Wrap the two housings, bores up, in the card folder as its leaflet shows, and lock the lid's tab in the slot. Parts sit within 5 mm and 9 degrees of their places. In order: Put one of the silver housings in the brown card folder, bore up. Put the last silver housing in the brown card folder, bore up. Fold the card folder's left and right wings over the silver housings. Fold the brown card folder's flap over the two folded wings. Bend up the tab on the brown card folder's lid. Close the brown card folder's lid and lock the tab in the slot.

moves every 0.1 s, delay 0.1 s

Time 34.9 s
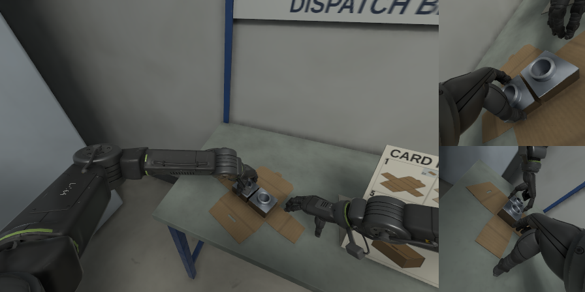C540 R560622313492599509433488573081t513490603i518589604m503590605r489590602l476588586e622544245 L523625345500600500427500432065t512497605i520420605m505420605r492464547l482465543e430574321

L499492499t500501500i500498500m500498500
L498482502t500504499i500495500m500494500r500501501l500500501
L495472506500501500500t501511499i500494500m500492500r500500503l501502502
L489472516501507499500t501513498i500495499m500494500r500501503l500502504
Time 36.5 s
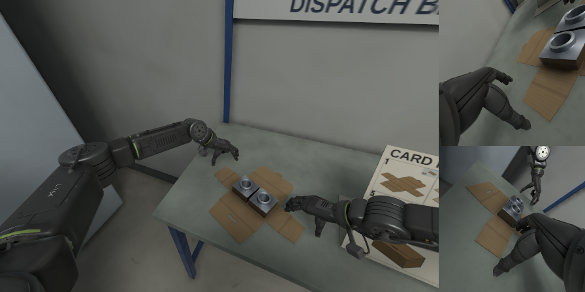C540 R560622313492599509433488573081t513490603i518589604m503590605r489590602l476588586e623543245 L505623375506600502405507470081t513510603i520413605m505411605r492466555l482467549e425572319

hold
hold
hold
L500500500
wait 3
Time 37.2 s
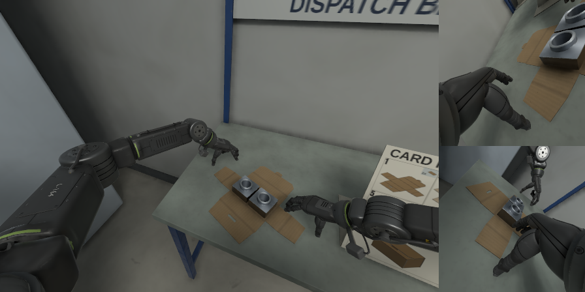C540 R560622313492599509433488573081t513490603i518589604m503590605r489590602l476588586e622543245 L505623376506600502405507469081t513510603i520413605m505411605r492466555l483467550e425572320

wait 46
Ri499500500m500496500r500499500
Ri498500500m500476497r500485501l500495502
Ri496500500m501455480r500459492l502472506
Ri496500500m501455466r502447467l506450491
Rm501472462r502462457l506452467
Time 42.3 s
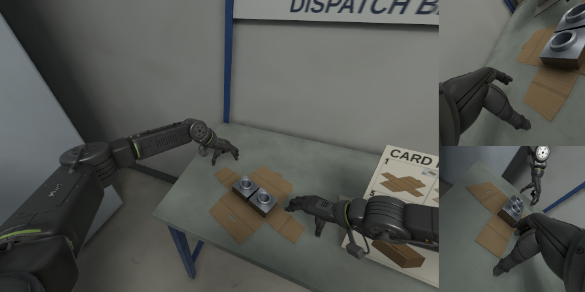C540 R560622313492599509433488573075t513490603i516589604m504565601r489572603l477579589e623543245 L505623376506600502405507469081t513510603i520413605m505411605r492466555l483467550e426572320

Rr502483465l502473462
Rr501497485l501494474
Rm501499496r500499494l501500491
Rr500501496l501500496
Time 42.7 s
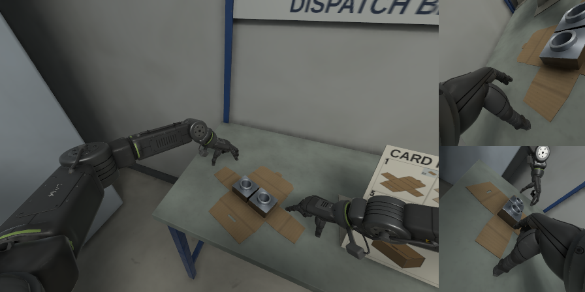C540 R560622313492599509433488573060t513489603i513588604m505537564r492533560l481533555e622543245 L505623376506600502405507469081t513510603i520413605m505411605r492466555l483467550e426572320

Rm500500499
Rr500500499 Lm500501500
Rr500500499 Li498498499m499515499
Li496498499m499537489
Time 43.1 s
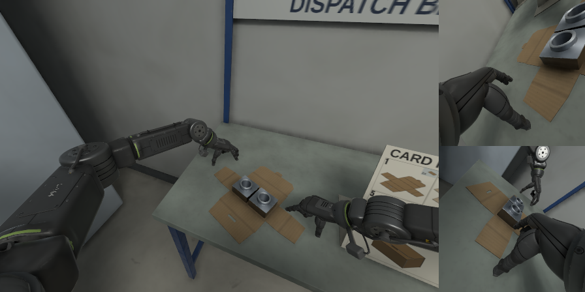C540 R560622313492599509433488573060t513489603i513588604m505537562r492534556l482533551e622543245 L505623376506600502405507469081t513510603i520413605m505411605r492466555l483467550e426572320

Li494498499m500548469
Li495498499m501535462
Lm501517472
hold
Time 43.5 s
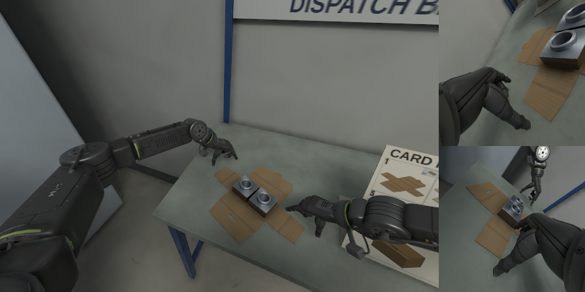C540 R560622313492599509433488573060t513489603i513588604m505537562r492534556l482533551e622543245 L505623376506600502405507469064t513510603i515412604m504455586r492466555l483467550e426572320

Lm500502494
Lm500500495
hold
hold
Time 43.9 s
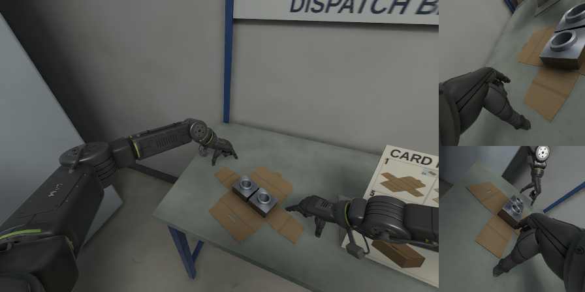C540 R560622313492599509433488573060t513489603i513588604m505537562r492534556l482533551e622543245 L505623376506600502405507469060t513510603i513411604m505464564r492466555l483467550e426572320

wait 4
R499503499t500505501i500494501 L500502499t500492500i500505501
R499506499t500509500i500489495 L500506499t500487496i500510498
R500511499t500512495i500488491 L500511499t500482488i500511496
R500515499t500513489i500491489 L500514499t500486488i500512489
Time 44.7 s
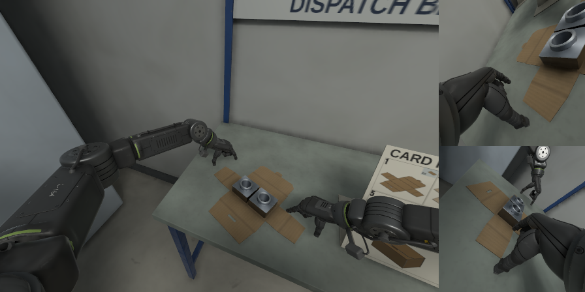C540 R560623313492599509433488573052t513494604i513581606m505537562r492534556l482533551e623544246 L505624376506600502405507469051t513503603i513417605m505463562r492466555l483467550e426573320

R500518499t500512487i500492489 L500516499t501489491i500511488
R500518499t500510491i499497494 L499517499t501496497i500509492e505506500
R500516499t500504496i500497497 L499516498500500499500i500503496e504505500
R500513500t500503498i500497499 L500513499i500502499e504506499
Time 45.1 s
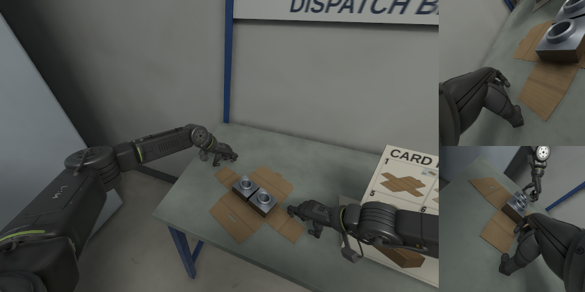C540 R560629313491599509433488573030t513510592i513568592m505537562r492534556l482533551e623548247 L506629376506600502405507470028t513488591i513432592m505463562r492466555l483467550e427575319

R500509500500501499500t500504499i500498500l500500499 L500509499t500499499e504505500
R499506499t501512498i502491498m500500498r500500498l500500498 L500505499
R497503501t500502500i500497499m501500500r500500499l500500499 L502503496
R495502503t500506499i501492498m500500498r500500499l500500499 L503502494
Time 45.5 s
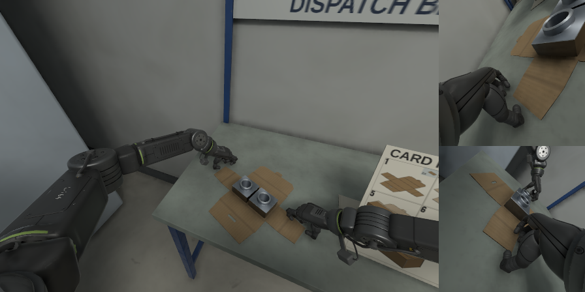C540 R560632313492599509433488573026t513513590i513567592m505537562r492534555l482533550e623551247 L506633376507600502405507469027t513488591i513434591m505463562r492466555l483467550e427576319

R494502505t501495501i499503501m500500501r500500501l500500501 L505502494
R495502505t501496501 L504501495t501500500
R496501504t501497501i499505501
R497501503 L502499497t503499500
